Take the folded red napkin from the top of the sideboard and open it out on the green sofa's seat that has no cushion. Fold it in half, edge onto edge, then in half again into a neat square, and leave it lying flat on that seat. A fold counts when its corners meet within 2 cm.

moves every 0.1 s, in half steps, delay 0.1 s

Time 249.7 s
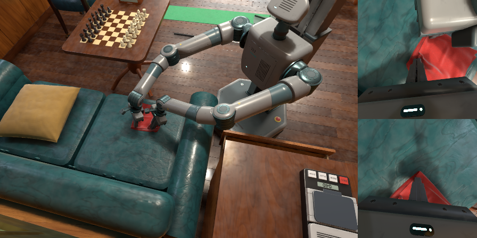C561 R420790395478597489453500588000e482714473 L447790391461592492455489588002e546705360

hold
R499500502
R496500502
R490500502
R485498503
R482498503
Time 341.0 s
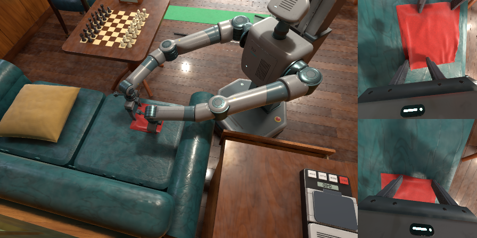C561 R419792421500600500524500597100e479712481 L453790390494598519523483596059e542711376

R502498501
R502494501500500500497
R504482501
R507468504500500500490
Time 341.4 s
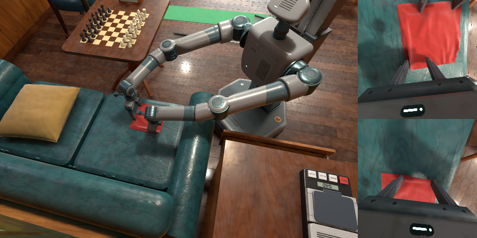C561 R420791421500600500524500597097e479712481 L453790390494598518523484596059e542711376

R519450508497500500500 L506502502500500500500
R534442515493500496490
R557450519482500490479
R575464523473498486469
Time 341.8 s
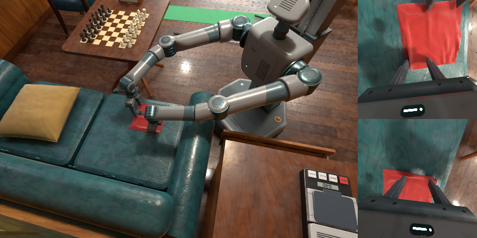C561 R424784423501600497524503597067e477709490 L453790390494598518523484596059e542711376

R589476524464496481500
R595484524461496481489
R597490518463498488500
R595496511468500497493
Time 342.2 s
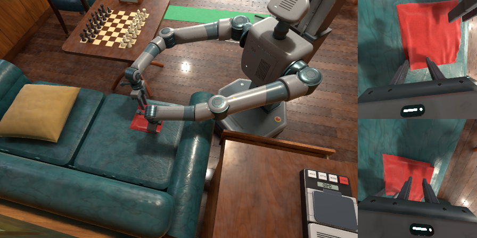C561 R437781426509597478523519595035e478712512 L453790390494598518523484596059e542711376

R594502502474502507500
R592506495480504515496 L506502499
R586510490483504517500
R577514488488504518500
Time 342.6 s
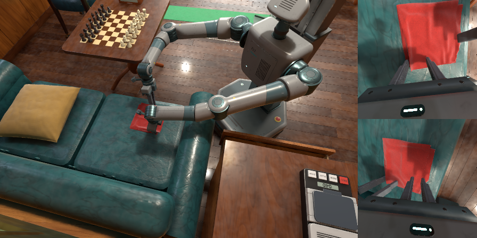C561 R453782426501594465523534591024e481715528 L453790390494598518523484596059e542711376

R560520487492504516500
R541524487496506515500
R526522488498504512500
R516518490501504508500
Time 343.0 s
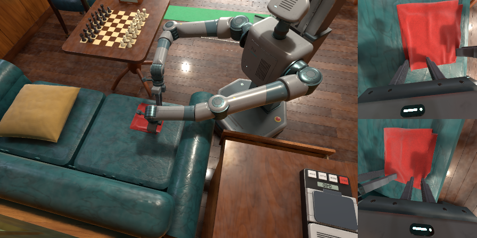C561 R459786424492593463522538590024e483718532 L453790390494598518523484596059e542711376

R511510493
hold
hold
hold
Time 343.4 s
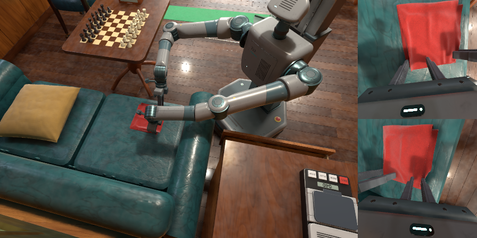C561 R460787424491593464522538590024e483719531 L453790390494598518523484596059e542711376

hold
R501502498 L506502502
R503504497
R502508494
R502510494
R503510497
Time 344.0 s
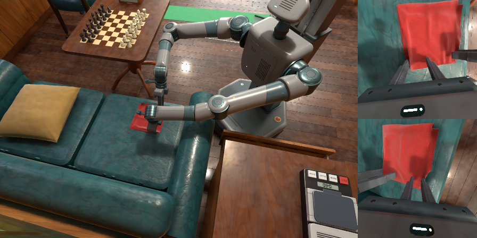C561 R460788423491593464522537590024e483719531 L453790390494598518523484596059e542711376

R501510498
R501506498
R501504498
hold
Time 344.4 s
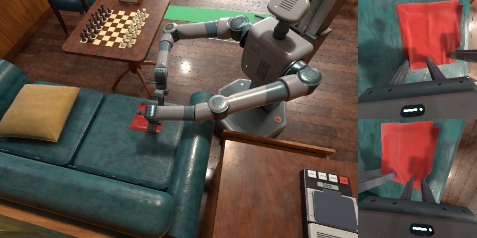C561 R460789423491593464522537590024e483720530 L453790390494598518523484596059e542711376

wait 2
R501496498
R503494497
R505492494
R506492492
R505496491
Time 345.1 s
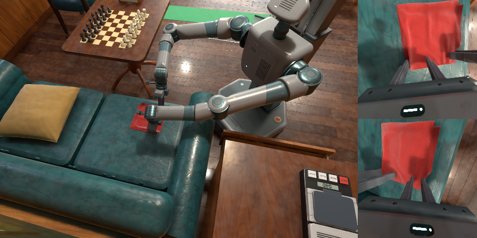C561 R461789422491593464522537590024e483720530 L453790390494598518523484596059e542711376

R504500493
R503504497
R501504498
R502504501
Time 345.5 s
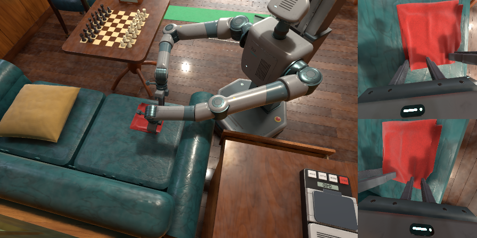C561 R461789421491593464522538590024e483720529 L453790390494598518523484596059e542711376

hold
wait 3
R505502504
R506502505
R506502508
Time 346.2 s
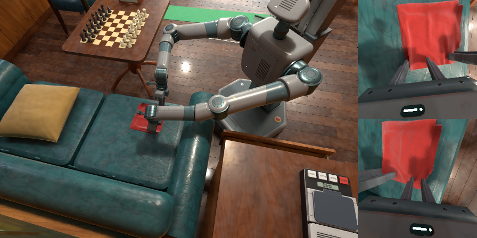C561 R461789422491593464522538590024e483721530 L453790390494598518523484596059e542711376

R506502508
hold
R506502505
hold
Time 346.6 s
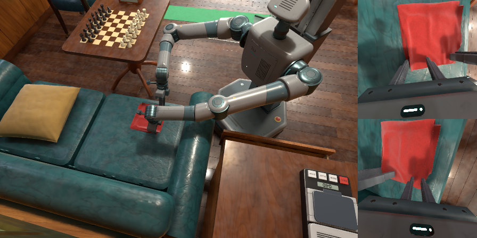C561 R462789423491593463522538590024e483721531 L453790390494598518523484596059e542711376

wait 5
R504500501
R505500504
R506500505
R506500508
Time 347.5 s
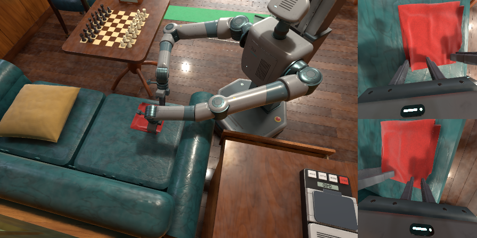C561 R462789423491593464522538590024e483721531 L453790390494598518523484596059e542711376

R506500508
R506500508
R508500506
R506500505
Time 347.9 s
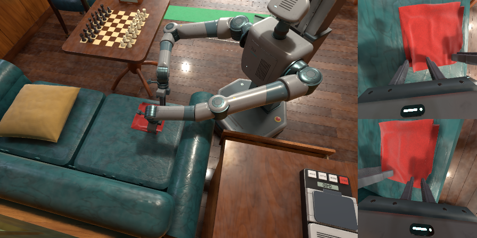C561 R463789424491593464522538590024e484720532 L453790390494598518523484596059e542711376

R506500505
hold
hold
hold
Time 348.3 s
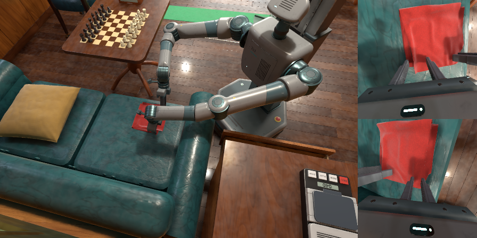C561 R464789425491593464522538590024e484720533 L453790390494598518523484596059e542711376

hold
R500498500
R500494500
R499488502
R497482503
R496474507
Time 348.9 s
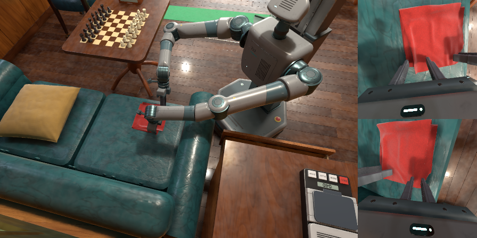C561 R463788426491593464522538590024e484720533 L453790390494598518523484596059e542711376

R494468511
R490464515
R483458520
R477454528
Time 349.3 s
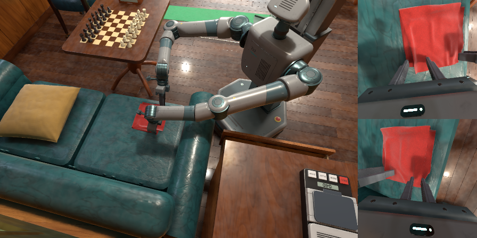C561 R462783428491593464522538590024e484718535 L453790390494598518523484596059e542711376

R470450533
R470456533
R476464527
R486478517
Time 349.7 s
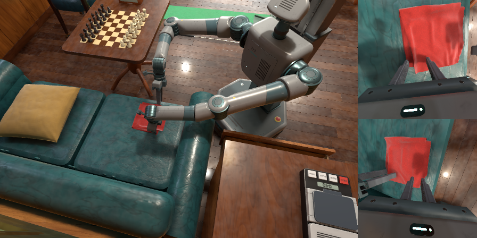C561 R457777433491593464522538590024e485714539 L453790390494598518523484596059e542711376

R494486508
hold
R500496500
hold
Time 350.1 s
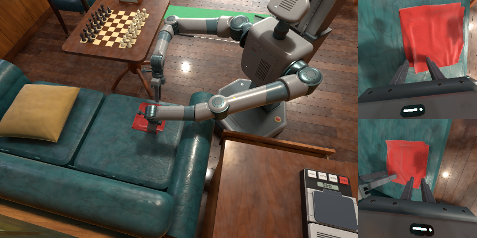C561 R456775434491593464522538590024e485713540 L453790390494598518523484596059e542711376

hold
R509508492
R518520481
R531538466e492516472
R536548457
R533550460
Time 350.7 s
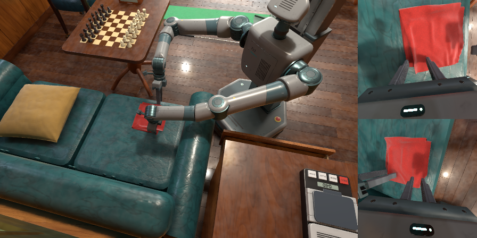C561 R460780430491593464522537590024e484715537 L453790390494598518523484596059e542711376

R525544469
R518538481
R513532487
R508524491
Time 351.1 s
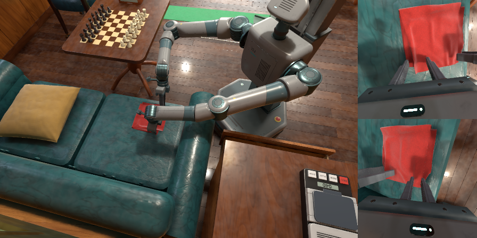C561 R463787425491593464522537590024e483719534 L453790390494598518523484596059e542711375

R504516495
R501510498
R500506500
R502504501
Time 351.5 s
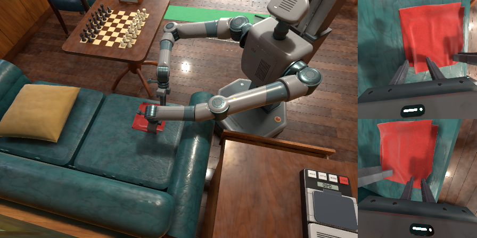C561 R463789425491593464522537590024e484720533 L453790390494598518523484596059e542711375

R502502504
R502500507
R502500510
R504500511
